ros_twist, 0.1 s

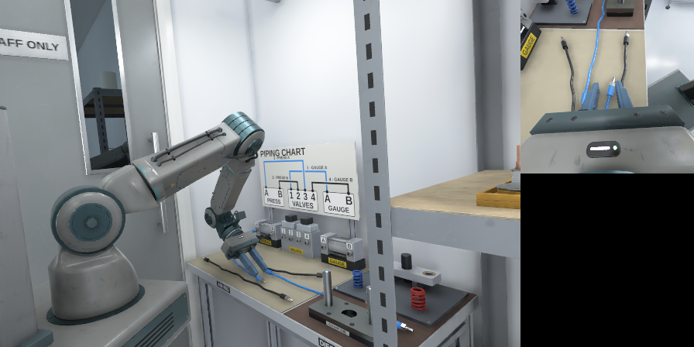R 474 -176 33, -31 -67 -67, -91 42 0, 30. Base. Camera -398 -489 389, 95 31 -8, 30 -95 -8

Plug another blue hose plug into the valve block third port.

twist: {linear: {x: -0.005, y: -0.004, z: 0.006}, angular: {x: 0.04, y: 0.01, z: -0.13}}
gripper: {position: 0.030}
cmd_vel: {linear: {x: 0.000, y: 0.000}, angular: {z: 0.00}}
